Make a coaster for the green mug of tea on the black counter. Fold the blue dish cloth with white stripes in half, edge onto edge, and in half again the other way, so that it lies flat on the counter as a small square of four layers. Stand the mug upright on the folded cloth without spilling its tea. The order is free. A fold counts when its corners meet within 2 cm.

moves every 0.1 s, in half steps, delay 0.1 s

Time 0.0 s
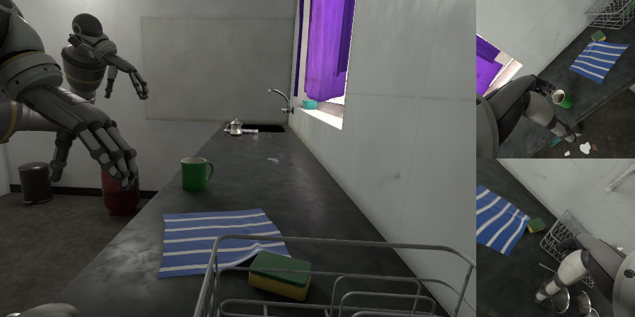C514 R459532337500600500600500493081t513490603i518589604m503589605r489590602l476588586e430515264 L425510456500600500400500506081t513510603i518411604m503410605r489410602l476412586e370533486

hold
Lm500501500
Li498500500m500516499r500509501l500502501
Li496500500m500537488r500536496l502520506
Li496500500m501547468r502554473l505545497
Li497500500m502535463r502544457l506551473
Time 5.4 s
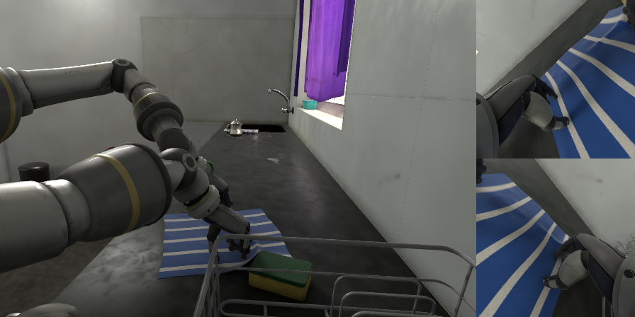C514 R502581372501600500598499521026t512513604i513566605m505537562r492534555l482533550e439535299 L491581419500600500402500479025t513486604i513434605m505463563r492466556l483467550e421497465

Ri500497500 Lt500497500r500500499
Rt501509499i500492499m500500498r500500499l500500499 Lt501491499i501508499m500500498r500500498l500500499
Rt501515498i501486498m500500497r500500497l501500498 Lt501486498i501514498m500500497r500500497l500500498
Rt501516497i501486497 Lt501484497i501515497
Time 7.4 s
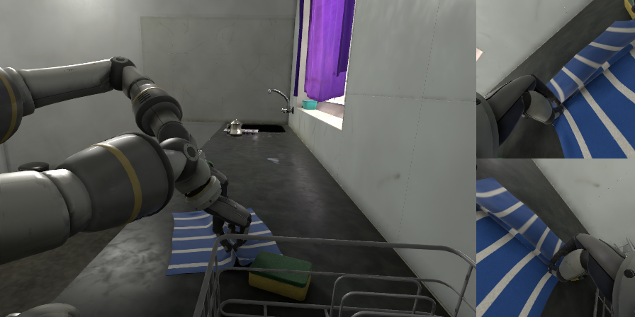C514 R503573373500600500597500523000t513534603i514546604m505538553r491535547l482535543e440531298 L491573420500600500403500476000t514466602i514454603m505462552r491464547l482465543e418494466

R511432509500490500500t501510497i502491497 L493430508500490500500
R513438513500488500500 L493436508502488501500e480480509
R516446519500484500500t501510496i502490496 L492444509502484501500
R523452528501478498500t500511496 L492452514501480498500
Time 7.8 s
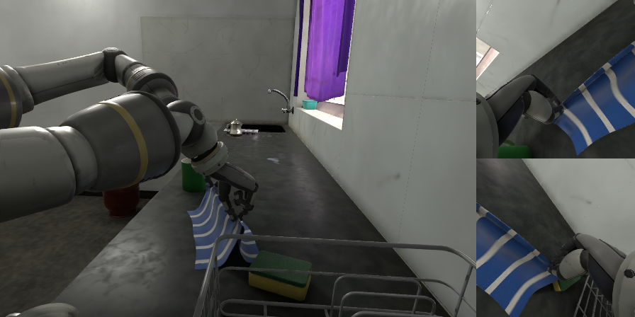C514 R506559376501600500595500533000t514534603i515546604m505538553r492536547l482535543e441523301 L489559422500600500406500467000t513466602i514454603m505462552r491464547l482465542e413489468

R529454536502474497500i501489496 L491456518502474497500
R534456544502470497500 L490458520502470497500
R536464545502468497500 L490462520502468497500
R534470541502472497500e498474557 L491468518502472497500
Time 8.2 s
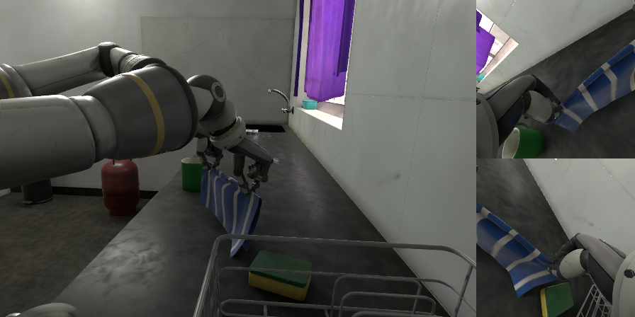C514 R513549385502600501585497552000t513534603i514546604m505538553r492536547l482535543e442518312 L487550426502600502415503448000t513466602i514454603m505462552r491464547l482465542e411485468

R525478532502478497500t501512495i502489495e497474547 L493478512502478497500
R518484520502486497500e497480533 L495488509501486498500
R508492510 L500494504503492499500
L501498503
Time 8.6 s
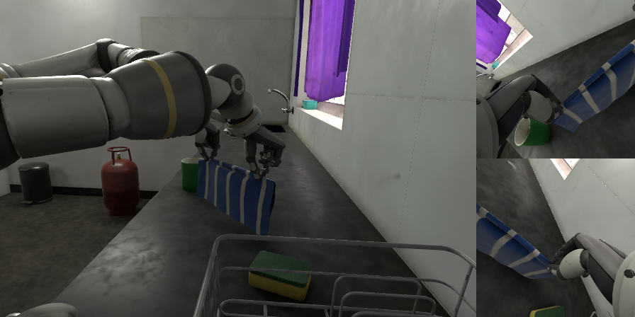C514 R517546390504600503579495561000t514534603i515546604m505538553r492536547l482535543e441513320 L486546428504600503422505438000t513466602i514454603m505462552r491464547l482465542e411484467

L500500500500500500500
hold
R500500500 L500500500
hold
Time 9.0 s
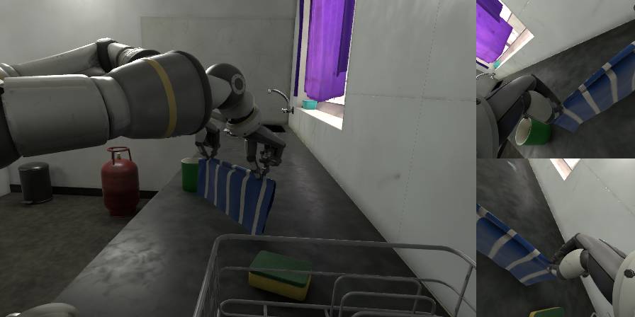C514 R517546390504600503579495561000t514534603i515546604m505538553r492536547l482535543e441513320 L486546428504600503422505438000t513466602i514454603m505462552r491464547l482465542e411484468

R500502500500498500500
hold
hold
hold
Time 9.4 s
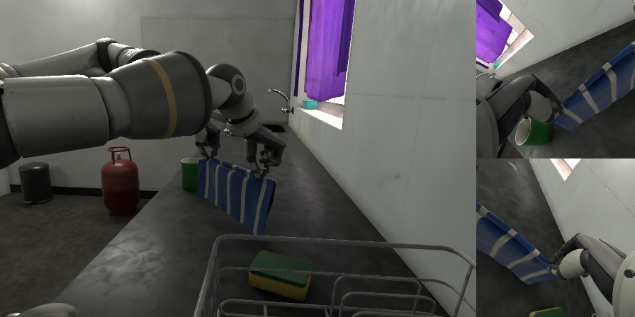C514 R517546390504600503578495562000t514534603i515546604m505538553r492536547l482535543e441514320 L486546428504600503422505438000t513466602i514454603m505462552r491464547l482465542e411484467

hold
hold
hold
hold
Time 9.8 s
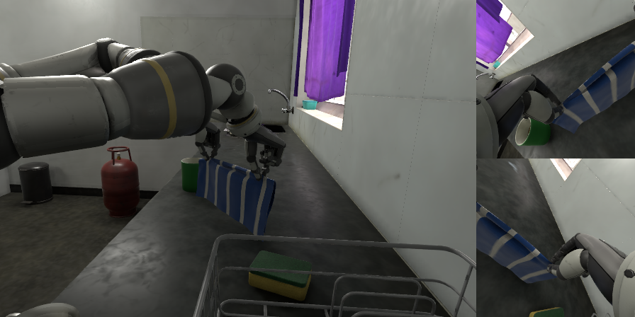C514 R517546390504600503578495562000t514534603i515546604m505538553r492536547l482535543e441514320 L486546428504600503422505438000t513466602i514454603m505462552r491464547l482465542e411484467

hold
R496510495502500497500e502502478 L493510496502500497500
R489520491504500493500e505504454 L487522490504500493500
R483530482508500491500e504514439 L481530484507500492500
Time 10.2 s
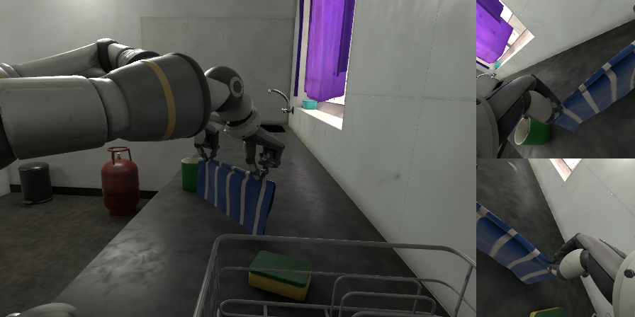C514 R516548389507600504578492562000t514534603i515546604m505538553r492536547l482535543e442514315 L485548428507600505422508438000t513466602i514454603m505462552r491464547l482465542e411484467

R479536480509500489500e501522433 L478534482508500491500
R475538480509500489500 L475536480509500489500
R473538479509500489500 L473540479509500489500
R472540476509500489500 L471540478509500489500
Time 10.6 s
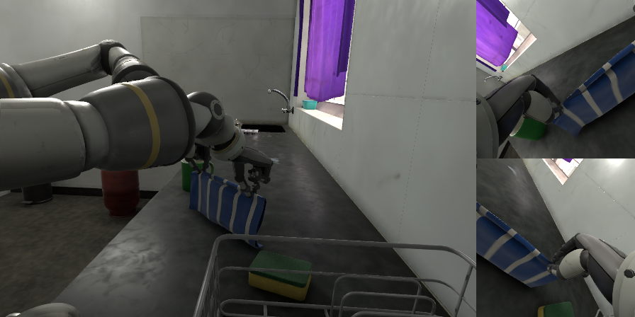C514 R511556385515598511577481561000t514534603i515546604m505538553r492536547l482535543e441519301 L480556423514598511423518439000t513466602i514454603m505462552r491464547l482465542e415486465

R469540477509500489500 L469540477510500487500
R466542475511500490500 L468542476510500487500
R467542473511500490500 L466544475509500489500
R468542471509500489500 L466542475509500489500
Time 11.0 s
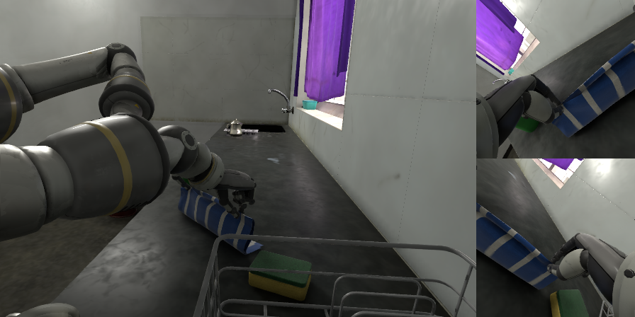C514 R504565379523596518575470559000t514534603i515546604m505538553r492536547l482535543e439528288 L473565418523596518425529441000t513466602i514454603m505462552r491464547l482465542e422488460

R469540474507500488500e474560454 L466540475509500489500
R469538474509500489500 L466538475509500489500e540542468
R469538474509500489500 L469536474509500489500e536556475
R469534477509500489500 L469534477507500488500e534554471
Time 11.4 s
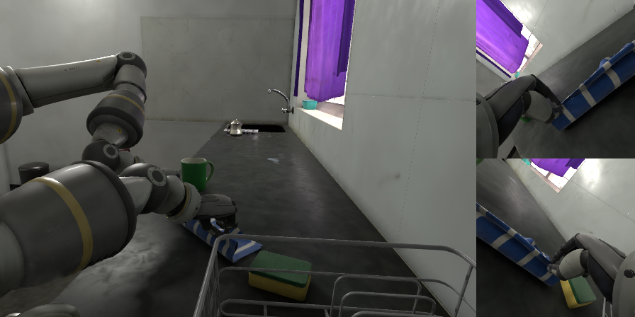C514 R497573374531592525572460557000t514534603i515546604m505538553r492536547l482535543e433540279 L466573413531592525428540443000t513466602i514454603m505462552r491464547l482465542e431497453

R471530478508500491500 L470532480506500490500e529550471
R478524482505500491500 L477526484507500492500e521546480
R483528485502500497500t500511496 L487518487505500496500e513538487
R490534485t500507497i500493497m500500502r500500501l500500501 L496512491t501496499i501504499m500500502r500500501l500500501
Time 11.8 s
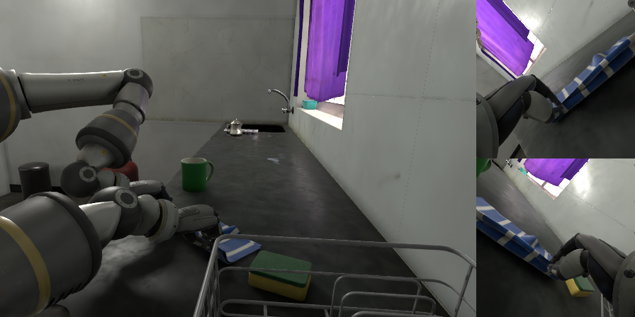C514 R492574372539587529568452555000t514534603i515546604m505538553r492536547l482535543e427546274 L460578410537589528431546445000t513466602i514454603m505462552r491464547l482465542e435506448

R500536481498502508500t499500500i499499500m500500505r500499503l500499503 L505506491498500503500t500504501i500497501m500501506r500501503l501502505
R511508493499500502500t499491501i499508501m500499507r500498507l501498506 L512502496502500501500t500512502i499490502m500500506r500502507
Rt499486501i498513501m500499504r500499504l500499504 L511502497503500499500t499517502i498485502m500501507r500501504l501502505
Rt499484501i498514501m500500502 Lt499513501i499489501l500501503
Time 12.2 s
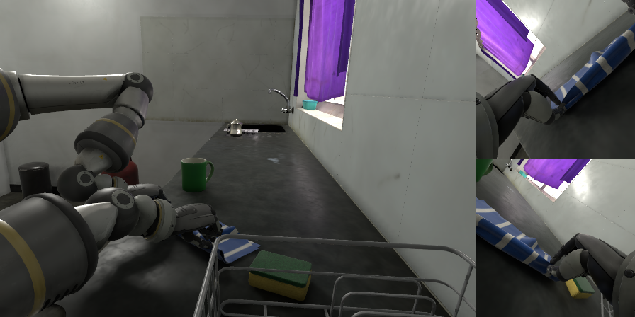C514 R493573372539587530567451555005t513527604i514552605m505537559r492534553l482533548e428546274 L461580409536589529430546445007t513473603i513445605m505463559r491466553l482467548e436508448

Rt500491500i499508500m500500502r500500502l500500501 Lt500510501r500500502
Lt500509501m500500502l500500501
R504498498500500500500m500500502l500500501 Lt500508501l500500501
R501492498r500500502l500500501 Lt500508501r500500502
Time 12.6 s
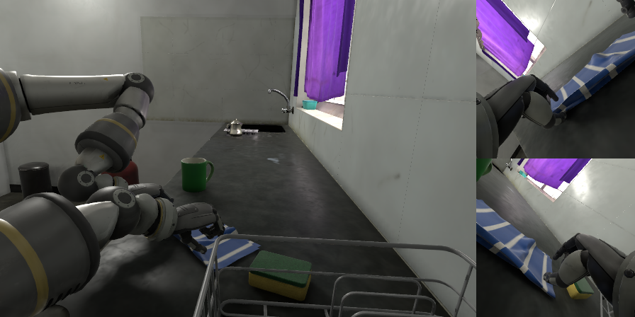C514 R493573372539587530567451555018t513518604i513560605m505537561r492534554l482533549e428546274 L461579409536589529430546445014t513479603i513439605m505464562r491466554l482467550e436507448

R498490499m500500501r500500501 Lt500509501
R496490500 Lt501509502
Rl501500501 Lt502509502
hold
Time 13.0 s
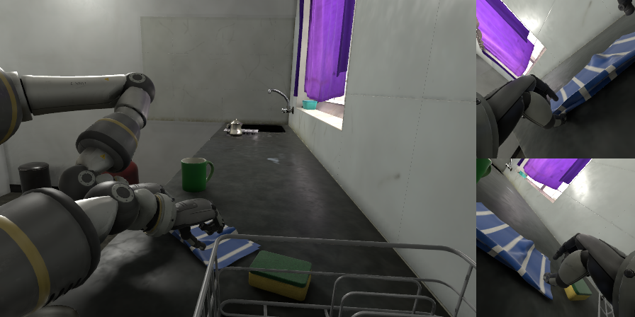C514 R492570372539587530567451555018t513518604i513560605m505537562r492534555l482533549e428545274 L461578409536588529431547445017t512481604i513439605m505464563r491466556l482467550e436507448

hold
Lt502507501
R500496500498500503500t500498500i500502500 L498504496497500505500t502509500i500498500
R502490501495500509500 L494502494490500513500t502510500
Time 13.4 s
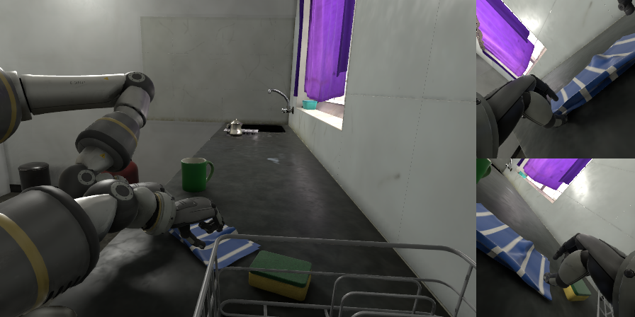C514 R492570372538588530568452555019t513518604i513561605m505537562r492534555l482533550e429544274 L461578409535589528430545445019t513483605i513439605m505464563r491466556l482467550e435506449

R503486499490502513500t500497500i500503500 L492500493487500518500t502511500i500497500
R501486498487502518500 L491500492485500521500t501508500
R501484498486500520500t500498500i500502500 L490502489485502521500t500505500
R503484499486500520500 L488504488486500520500t499497500
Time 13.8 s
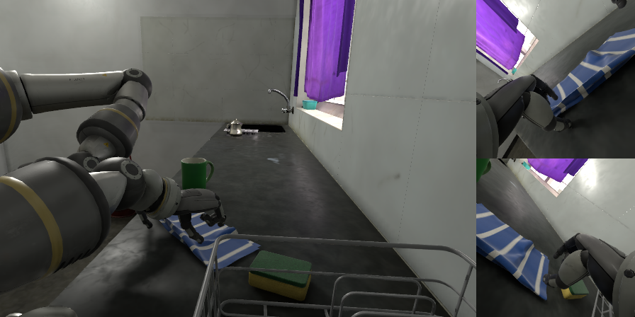C514 R492566372528594521573465559023t513515604i513564605m505537562r492534555l482533550e433534276 L459578407522596518424529441031t514493605i513436605m505464563r491466556l482467550e432504454

R503484499487502518500t500498500i500502500 L488504488487500518500t499493500
R502488501488502516500i500501500 L490506489487500518500t499493500
R502490501491500515500 L490506489488500516500t499496500
R500492500492500514500 L490506489490500513500
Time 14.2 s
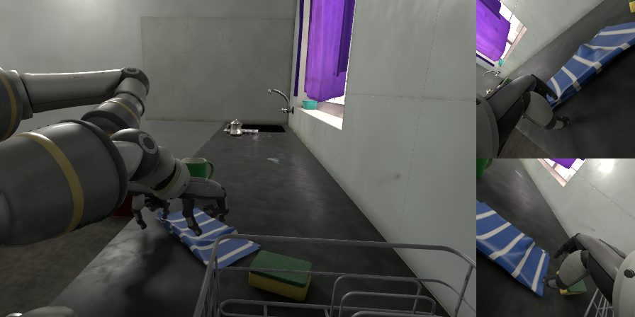C514 R492563372516598513577479560025t512513604i513565605m505537562r492534555l482533550e436527279 L456579404510599509422513439024t513486605i513436605m505464563r491466556l482467550e429503456

R501492498491500511500 L490506489492500509500
R500492500492500509500 L489506491493500508500
R498494499492500509500 L492504493493500508500
R498494499494500510500 L495500497496500507500
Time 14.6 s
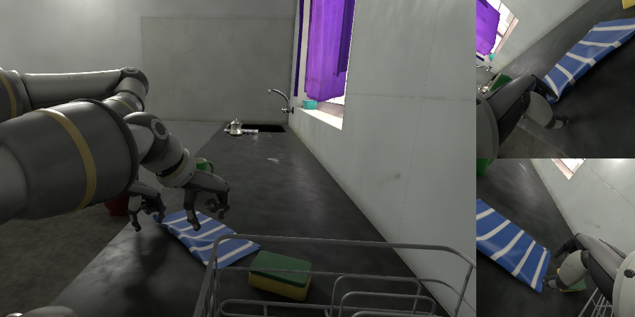C514 R492561371509599507578489561025t512513604i513565605m505537562r492534555l482533550e437523282 L454580402504600503421505438024t513486605i513436605m505464563r491466556l482467550e429503457

R500494500494500510500 L500490500
R500496500493500508500 L505476503498500503500
R498496499494500506500 L510458506498500503500i500499500
R498498499496500507500 L513444510498500503500
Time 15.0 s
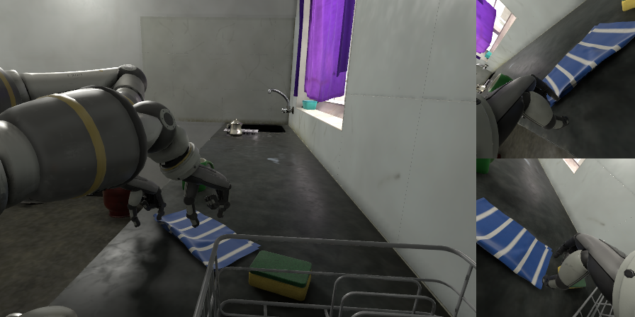C514 R492560371503600502579496562025t512513604i513565605m505537562r492534555l482533550e438520284 L455574402501600501421502438024t513486605i513436605m505464563r491466556l482467550e426500460

R500498500497500505500 L513442510498500503500t500501500
R500500500498500503500 L511454509
L509472505499500502500
L503488502
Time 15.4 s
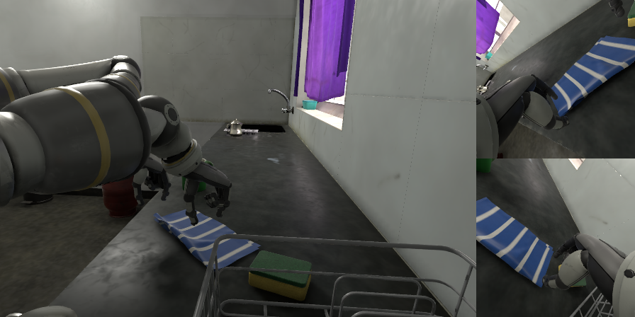C514 R492560371500600500579500562025t512513604i513565605m505537562r492534555l482533550e438519285 L457564404499600500421499438025t513487605i513435605m505464563r491466556l482467550e421495463

hold
R500500500
hold
R497500501502506501500 L510500506497506498500
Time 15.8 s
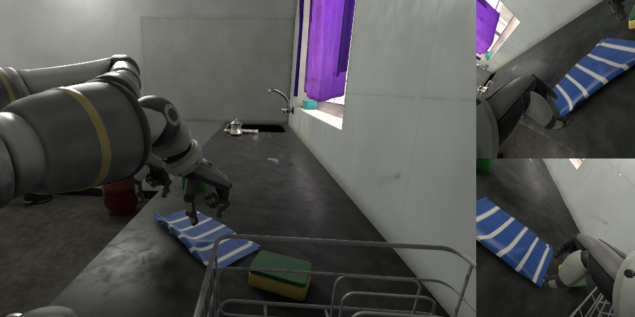C514 R492560371500600500579500562025t512513604i513565605m505537562r492534555l482533550e439519285 L457564404499600500421499438025t513487605i513435605m505464563r491466556l482467550e421495463

R492502505508516502500 L529498518493518496500
R489502510512526503500 L545494527491526492500
R487502511515532502500 L552492529487532490500e444526550
R487502511515534502500 L555492529486534492500e443528548
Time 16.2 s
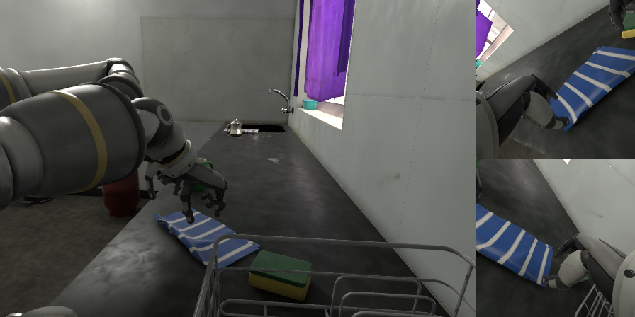C514 R489560372499600508588497547025t512513604i513565605m505537562r492534555l482533550e438521285 L466563409504600493412500453025t513487605i513435605m505464563r491466556l482467550e412498472

R487502511512534503500 L553494527486534492500e451528538
R486500512513534501500 L551496524486534492500
R486504512515534502500 L549498523486536492500
R486500512515534502500 L547496519488536493500
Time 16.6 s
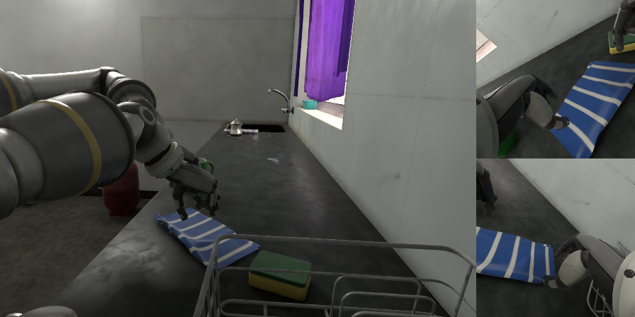C514 R486560375501598519597495522025t512513604i513565605m505537562r492534555l482533550e439524286 L477562414506598482402502478025t513487605i513435605m505464563r491466556l482467550e403503478

R485500514513534501500 L542496516489536496500
R487504513512534500500 L539498512488536497500
R489506514511536502500 L536500510488536497500
R491502515512536500500t500499500i500501500 L530500504491536499500t500501500i500499500
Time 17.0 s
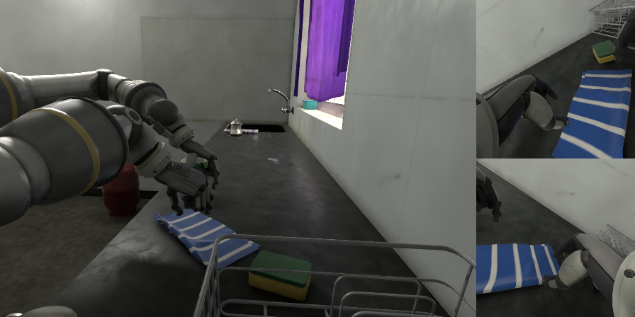C514 R483561378506596527600495495025t512513604i513565605m505537562r492534555l482533550e439527290 L486561417502596472400503505025t513487605i513435605m505464563r491466556l482467550e401504479

R490502517510536499500 L525502497493538500500
R490508517507538500500t500498500i500502500 L521506489495538501500i500498500
R492512521507538500500i500501500 L518508485493538503500t500501500
R492512521507536500500i500501500e503500546 L516510481493538503500t500502500i500498500
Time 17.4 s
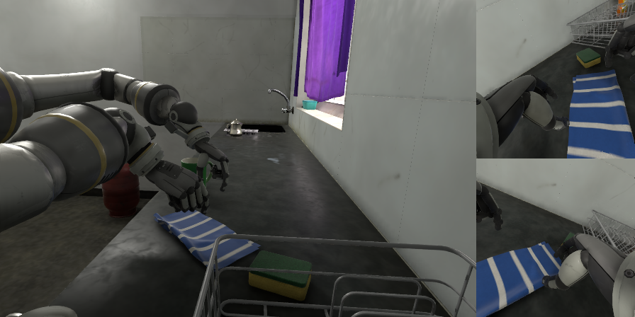C514 R481562382515594531594495468028t512512604i513567605m505537562r492534555l482533550e440530298 L490562415492594468405503532027t513488605i513433605m505464563r491466556l482467550e406504477

R492512521507536500500i500501500e505480545 L513512478495538504500e536524479
R492512521507536500500t500499500i500502500e507468546 L512512477496538507500
R494516522507536500500e507466551 L513516475496538507500i500499500
R495516520505536499500t500498500i500502500e502478550 L514516473496536507500t500502500i500498500
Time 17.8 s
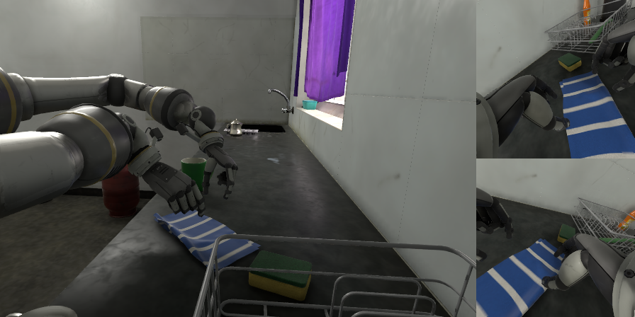C514 R480565387524592531582498443029t512511604i513568605m505537562r492534555l482533550e441524308 L493564410479592468418501557029t512489605i513432605m505464563r491466556l482467550e415509471

R493514519505536499500e498500550 L509514473496534507500
R494512517505530499500t500498500i500502500 L507512476497530505500t500502500i500498500
R496510514504520500500i500501500 L506510483498522503500
R498504508502512501500 L504506489499512502500
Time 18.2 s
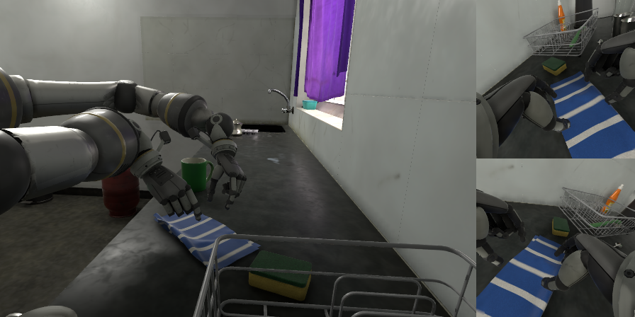C514 R479567390531591528568500426032t512509604i513570605m505537562r492534555l482533550e441525318 L494567405469591472432499574032t512491605i513430605m505464563r491466556l482467550e423512464

hold
hold
L500500500500500500500
hold
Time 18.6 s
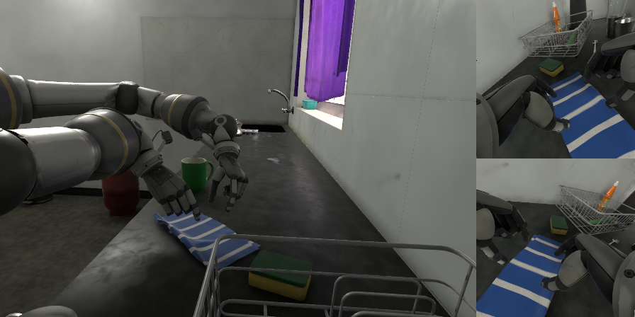C514 R479567391531591528566500425032t512509604i513570605m505537562r492534555l482533550e440526319 L495567405468591472434499575032t512491605i513430605m505464563r491466556l482467550e424513463

hold
R500522500 L497520501
R498542499 L496540500
R497550501 L496550500
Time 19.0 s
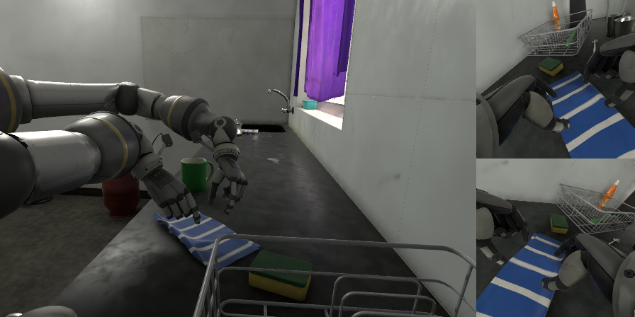C514 R478572391531591528566500425032t512509604i513570605m505537562r492534555l482533550e440528319 L494572405468591472434499575032t512491605i513430605m505464563r491466556l482467550e424515463

R500544500 L497544501
R498534499 L497536501
R500526500 L498528499
R500520500 L500520500
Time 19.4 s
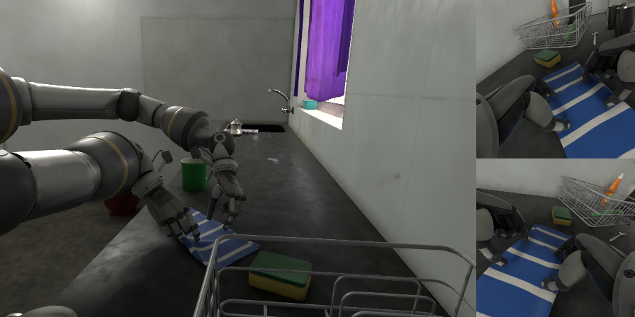C514 R478580391531591528566500425032t512509604i513570605m505537562r492534555l482533550e439532319 L494580404468591472434499575032t512491605i513430605m505464563r491466556l482467550e425518463

R500514500 L501514503
L499508502
R500506500
R500506500500500500500
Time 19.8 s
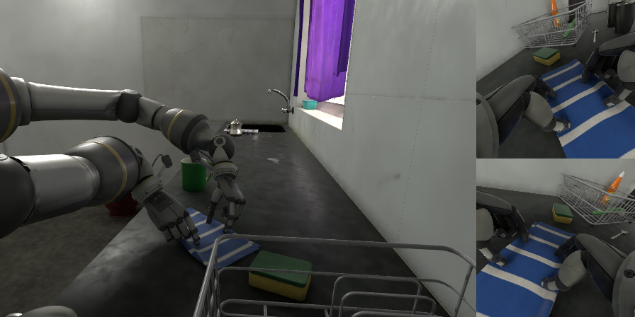C514 R478581391532591528566500425032t513509604i513570605m505537562r492534555l482533550e439532319 L494581405468591472434500575032t513491605i513430605m505464563r491466556l482467550e425519462

Rt500503500i500496500 Lt499497500i500504500
Rt500506500i500494500 Lt499496500i500505500m500500499r500500499
Rt500512499i500488499m500500498r500500498l500500498 Lt499490499i500510499m500500498r500500498l501500498
Rt500517498i501484498m500500497 Lt500484498i501515498m500500497r500500497
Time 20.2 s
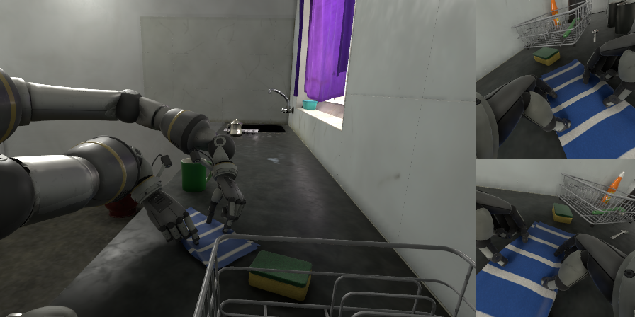C514 R478581391532591528566500425025t514514604i513566605m505537562r492534555l482533550e439532319 L494581405468591472434500575028t514489605i513434605m505464562r491466555l482467550e425519462

Rt500515498i501485498r500500497 Lt500483497i501515498m500500497
Rt500512498i501489498m500500497l501500498 Lt499486497i501512498m500500497r500500498l501500498
Rt499509498i500492498r500500498 Lt499489498i501509498m500500497r500500498
Rt499505499i500495499m500500497r500500498l500500498 Li500506499r500500498l500500498
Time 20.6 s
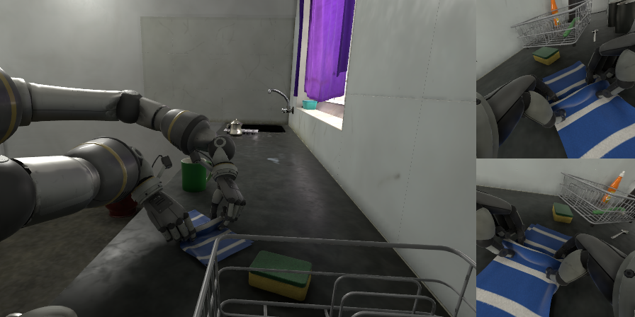C514 R478582391532591528566500425002t515529602i514550603m505537558r492534552l483533547e439533319 L494581405468591472434499575002t515471602i515451602m505464558r491466552l483467547e425519462

Rt499506499i500495499r500500498l500500498 Lt499494499i500505499m500500497r500500498l500500498
Rt500506499i501495499m500500498r500500498 Lt499495499i500505499r500500498
Rt500506499i501494499m500500498r500500498l500500498 Lt499494499i500506499m500500497r500500498l500499498
Rt500506499m500500498r500500498 Li501506499r500499498
